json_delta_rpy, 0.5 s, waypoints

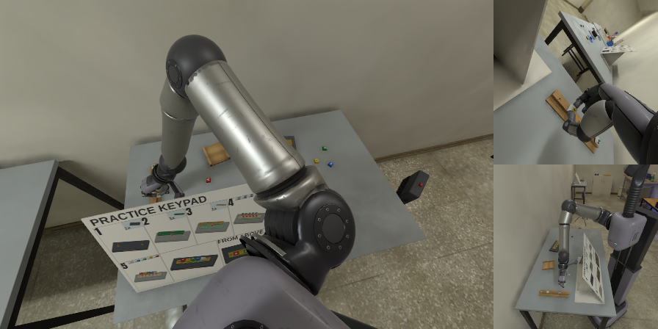R 480 -42 61, 6 0 -100, 59 81 4, 4, tips 15 27 90, 15 50 92, 5 37 56, -8 35 49. Base. Head -50 60. Camera 95 -52 676, 33 -39 -86, -76 -65 0

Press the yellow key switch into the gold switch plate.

{"arm": {"position": {"x": -67.4, "y": -201.6, "z": 2.7}, "rotation": {"roll": -0.7, "pitch": -10.9, "yaw": 18.6}, "grip": 0.00, "thumb": {"thumb_x": 0.4, "thumb_y": 2.5, "thumb_z": -1.0}, "index": {"index_x": 0.5, "index_y": -2.8, "index_z": -1.3}, "middle": {"middle_x": 0.0, "middle_y": 0.1, "middle_z": 0.0}, "ring": {"ring_x": 0.0, "ring_y": 0.0, "ring_z": -0.1}}, "base": {"forward": 0.1, "left": 0.0, "turn_left": 0.0}}
